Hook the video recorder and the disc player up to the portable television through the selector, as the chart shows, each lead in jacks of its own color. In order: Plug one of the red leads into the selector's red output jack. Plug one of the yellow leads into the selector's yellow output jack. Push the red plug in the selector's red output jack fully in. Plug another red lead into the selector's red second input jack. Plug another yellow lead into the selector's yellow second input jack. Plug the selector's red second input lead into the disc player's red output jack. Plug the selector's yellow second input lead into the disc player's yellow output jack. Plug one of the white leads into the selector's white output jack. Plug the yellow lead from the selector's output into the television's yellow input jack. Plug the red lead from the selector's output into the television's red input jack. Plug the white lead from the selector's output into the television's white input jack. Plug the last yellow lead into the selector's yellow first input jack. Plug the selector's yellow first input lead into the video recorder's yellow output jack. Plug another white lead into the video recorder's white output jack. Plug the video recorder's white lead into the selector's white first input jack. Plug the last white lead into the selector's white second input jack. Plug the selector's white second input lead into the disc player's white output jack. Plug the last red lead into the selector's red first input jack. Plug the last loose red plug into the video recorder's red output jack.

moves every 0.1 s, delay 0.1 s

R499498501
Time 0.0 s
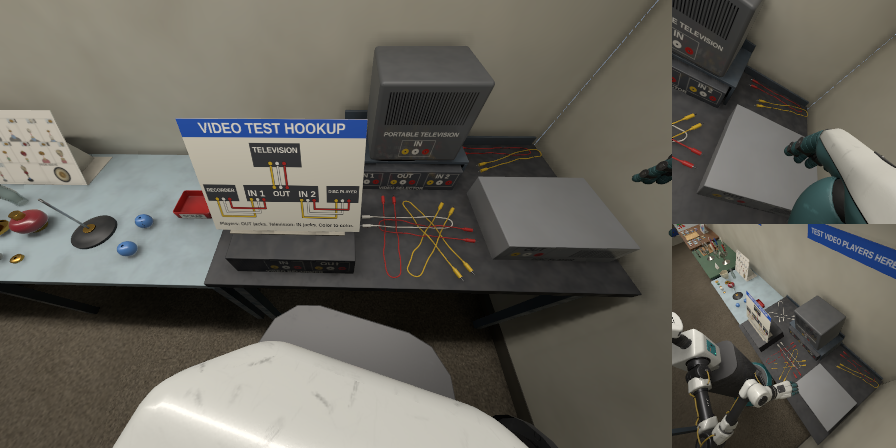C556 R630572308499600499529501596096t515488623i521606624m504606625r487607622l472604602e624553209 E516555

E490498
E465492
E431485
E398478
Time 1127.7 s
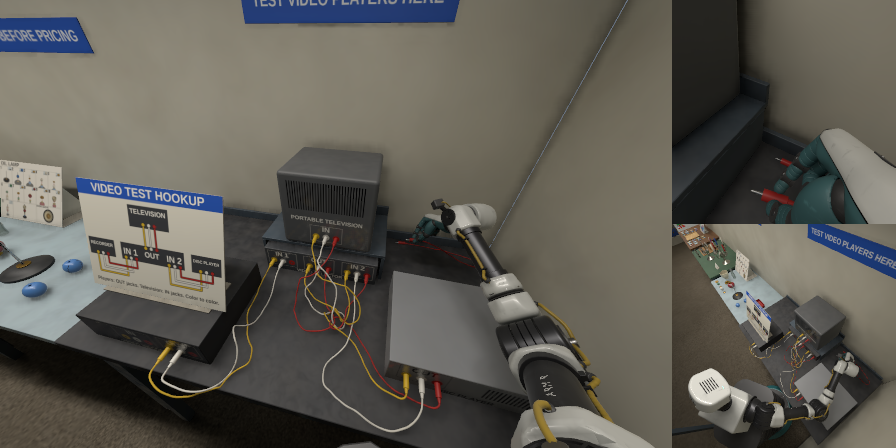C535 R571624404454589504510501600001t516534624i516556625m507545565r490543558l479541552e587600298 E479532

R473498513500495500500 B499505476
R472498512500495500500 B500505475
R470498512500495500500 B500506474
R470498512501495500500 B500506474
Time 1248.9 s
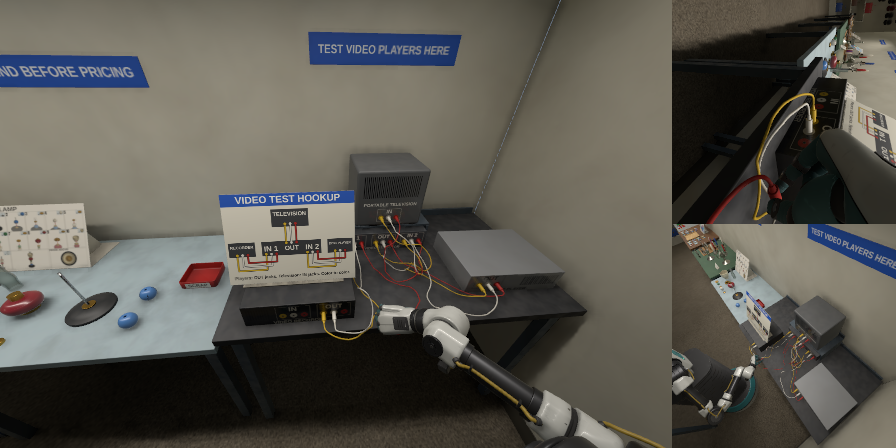C533 R538660356493567574401507485000t515537625i516558627m507545565r490542559l479541553e602611257 E479532

R494498493
R496498495
R498499498500501500500
hold
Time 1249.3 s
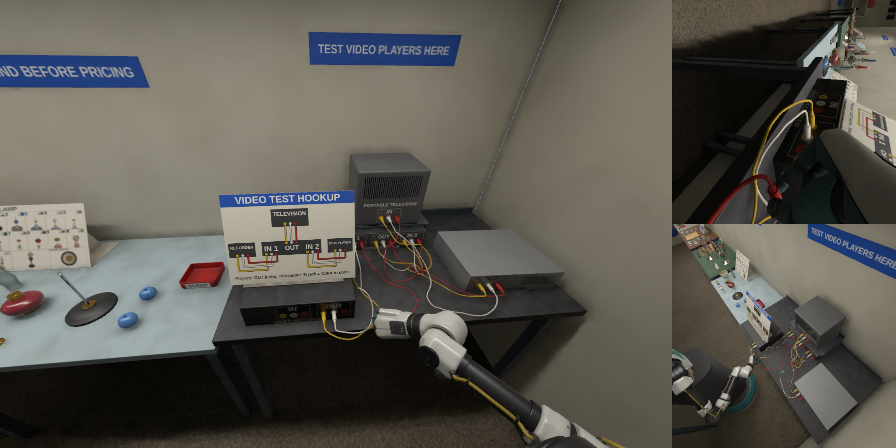C533 R536660354495566575401507487000t515537625i516558627m507545565r490542559l479541553e601613254 E479532

R499499500
hold
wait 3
R498500501
hold
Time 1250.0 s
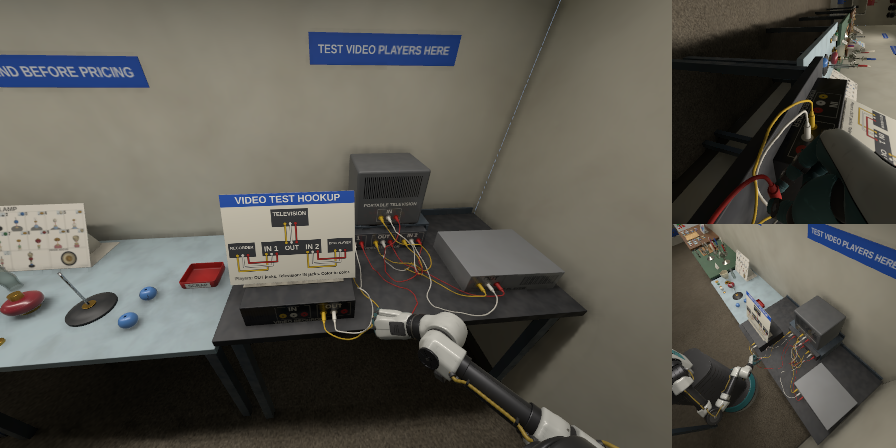C533 R536660354496566575401507488000t515537625i516558627m507545565r490542559l479541553e600614254 E479532

hold
hold
R497499500
R495499499
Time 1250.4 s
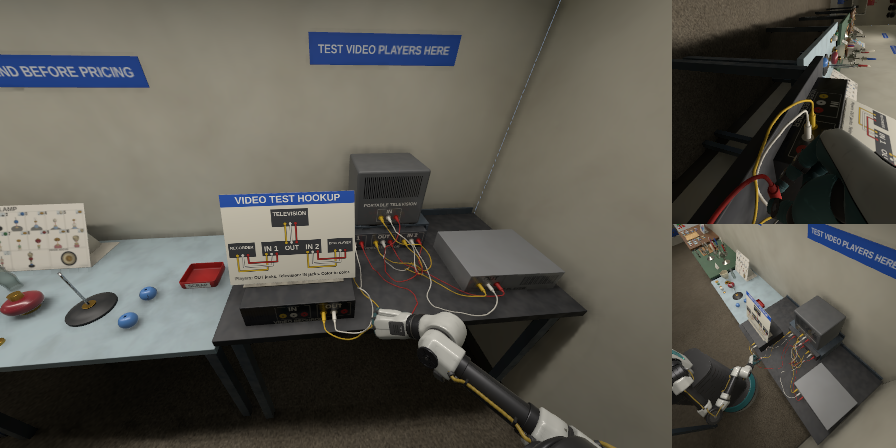C533 R535660354496566575401507488000t515537625i516558627m507545565r490542559l479541553e600614254 E479532

R492498498500500501500
R490498497
R487498497501500501500
R486499497
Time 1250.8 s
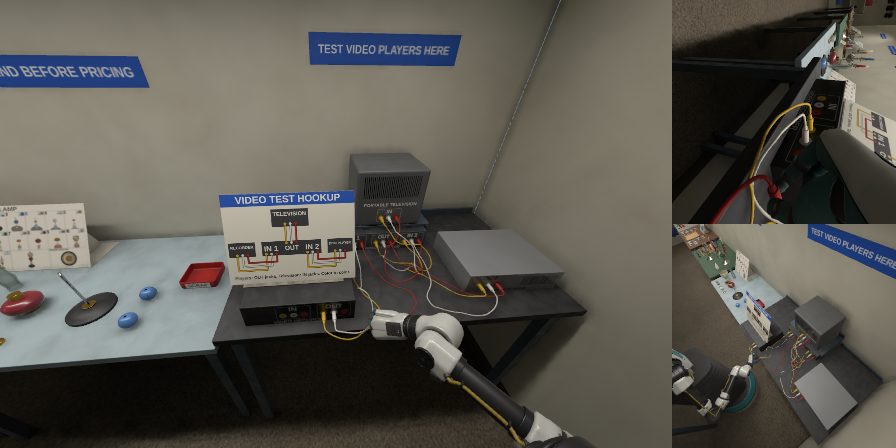C533 R532660353495566575401506488000t515537625i516558627m507545565r490542559l479541553e597617253 E479532

R486498498
R487498498500500501500
R487497497
R487497496500500501500
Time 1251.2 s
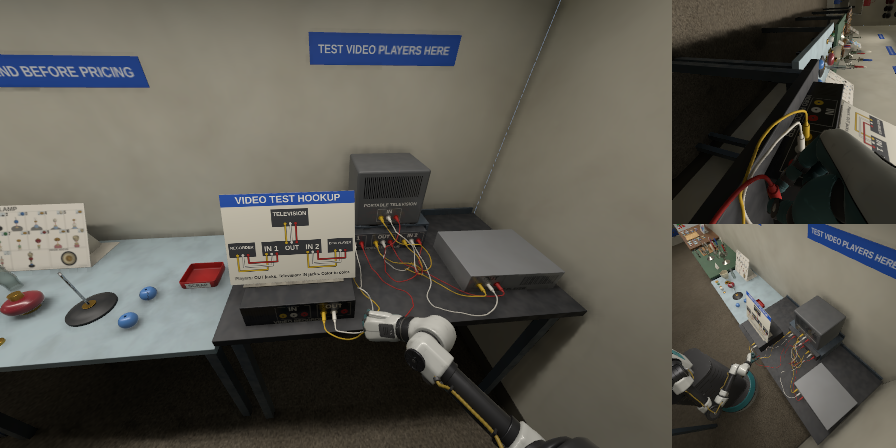C533 R528660352495565576401505488000t515537625i516558627m507545565r490542559l479541553e591623250 E479532

R487498497500501501500
R487499498
R487499499500500501500
R487498499500500501500
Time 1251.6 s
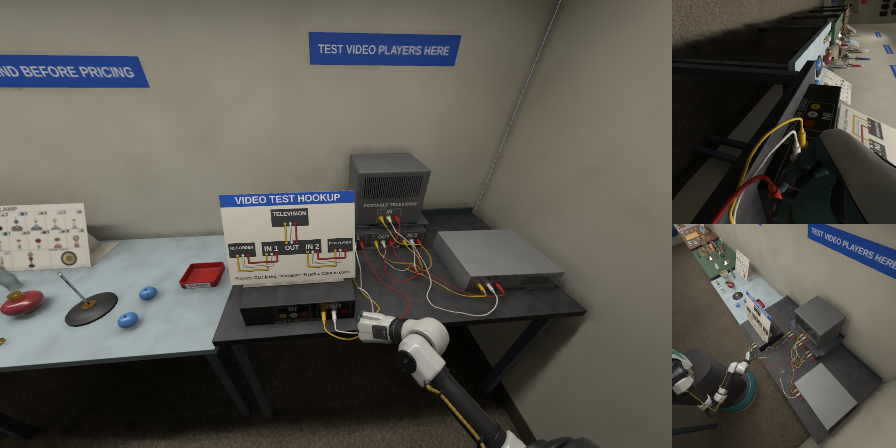C533 R523659351494565576401504489000t515537625i516558627m507545565r490542559l479541553e584628248 E479532

R487499499
R487499499499500501500
R487499499499500501500
R487498499
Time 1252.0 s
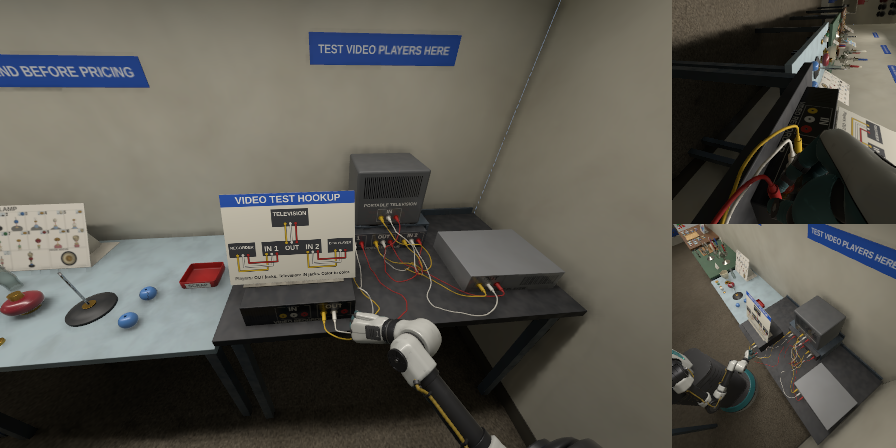C533 R518659351493566575401503489000t515537625i516558626m507545565r490542559l479541553e577632247 E479532

R487499499500501501500
R487499499499501501500
R487500500
R488499501499501501500
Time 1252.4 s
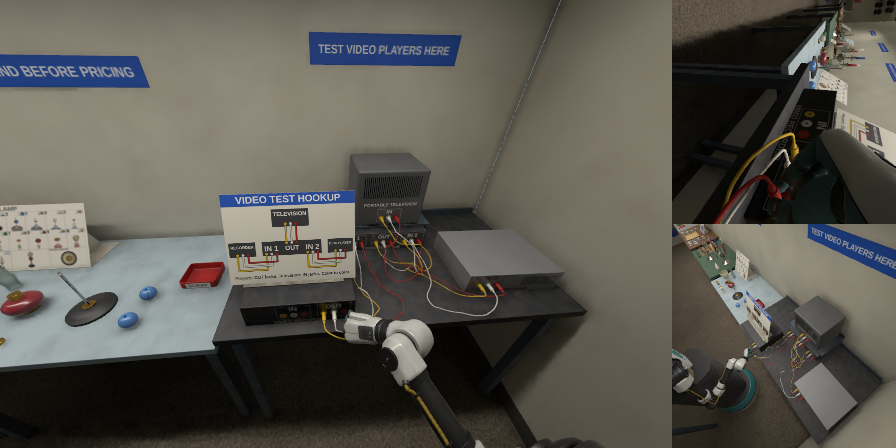C533 R513659351493566575401501490000t515537625i516558626m507545565r490542559l479541553e569635246 E479532

R490500503498502501500
R492500504497503500500
R493500504
R495500503499502500500
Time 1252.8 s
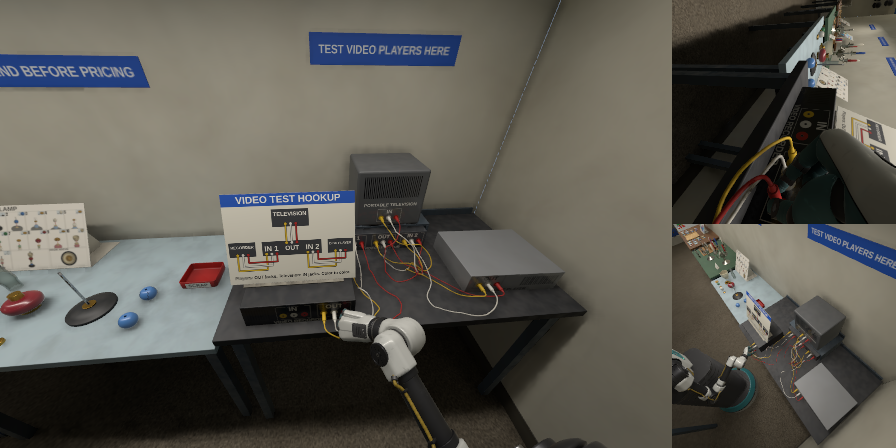C533 R510660352495568573400500493000t515537625i516558626m507545565r490542559l479541553e562638247 E479532

R497499501499501500500
R498499500t500510497
hold
hold
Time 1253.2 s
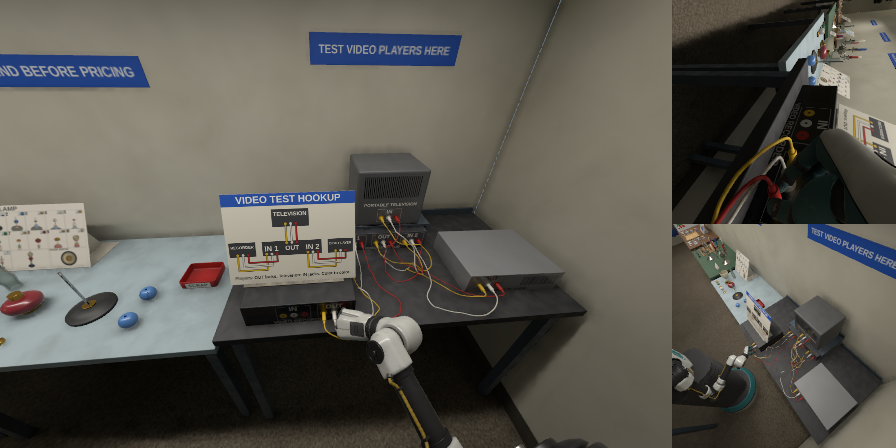C533 R509660352496569572400500494000t515537625i516558626m507545565r490542559l479541553e559638247 E479532

hold
R499498500
R499498502
R499498503
R499499504
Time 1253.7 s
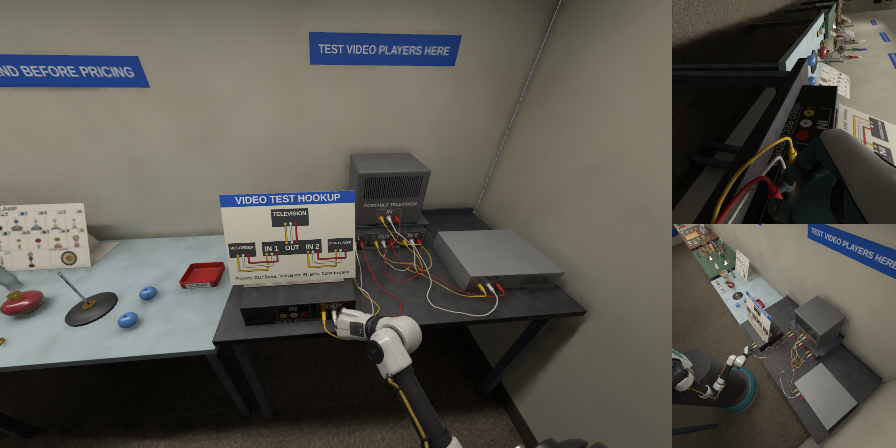C533 R509660353496569572400500494000t515537625i516558627m507545565r490542559l479541553e559639248 E479532

R499499504
R499498504
R499498504
R499498503
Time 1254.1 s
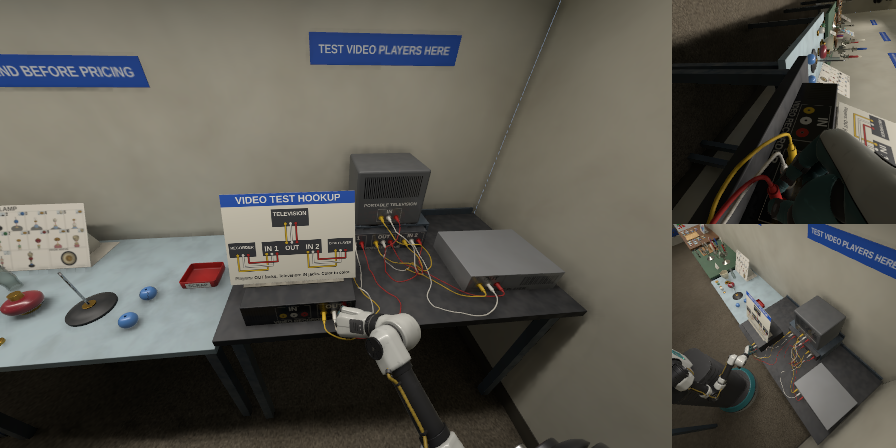C533 R509660354496569572400500494000t515537625i516558627m507545565r490542559l479541553e559639249 E479532

R499499503
R499499502
R499499502
R499499502
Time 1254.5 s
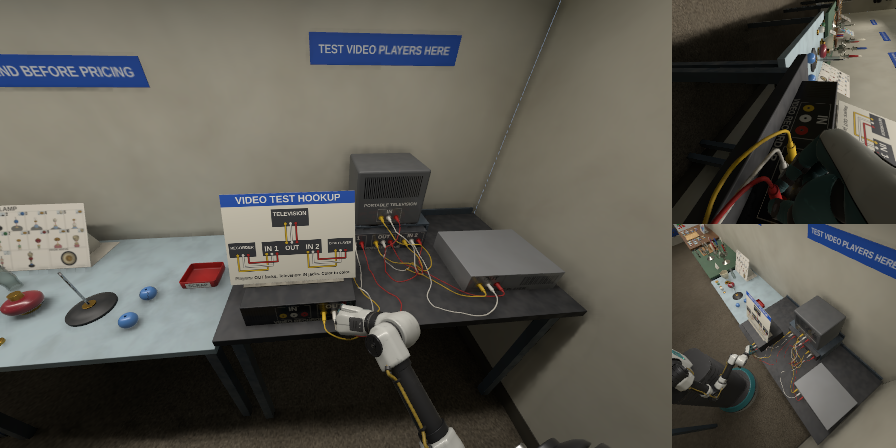C533 R509660356496569572400500494000t514537625i516558627m507545565r490542559l479541553e559639250 E479532

R499499503
R499499504
R499499500t502511497i501490497r500500499
Rt502512496i501489497m500500499r500501498l500500499
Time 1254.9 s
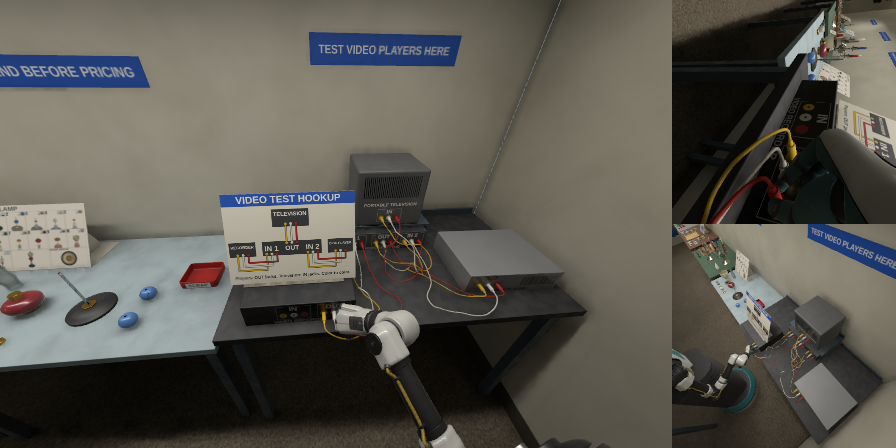C533 R509660356496569572400500494000t515537625i516558626m507545565r490542559l479541553e558639252 E479532

Rl500500498
Ri502488496m500500498
Rr499501499l500501499
hold
